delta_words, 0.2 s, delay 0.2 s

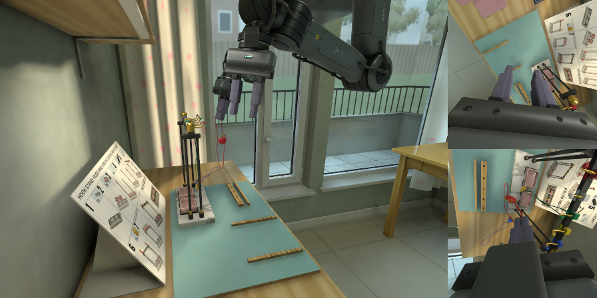R -17 131 821, -30 94 -16, -74 -34 -58, 0. L 42 68 501, -15 99 -4, -92 -13 36, 34. Base. Camera 472, -1 30 96, 100 2 0

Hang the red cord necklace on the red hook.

R left 13 up 16 near 79 tipnear 4 cw 18 tipleft 1 close 1 L right 0 tipaway 0 B500500500
